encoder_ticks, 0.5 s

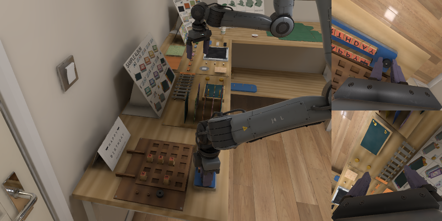R joints -15 4 -1 117 15 -102 32, 340 -272 210, 0 0 -100, 71 71 0, 94. L joints -24 31 -2 92 -49 -53 79, 235 368 40, 0 0 -100, -35 94 0, 25. Torso joints 771. Base. Camera 238 953 735, 18 -79 -58, -98 -20 -2
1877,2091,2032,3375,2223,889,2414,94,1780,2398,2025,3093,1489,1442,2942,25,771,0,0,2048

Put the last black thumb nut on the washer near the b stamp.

1877,2091,2031,3375,2223,889,2414,94,1779,2376,2049,3088,1488,1428,2984,36,771,0,0,2048
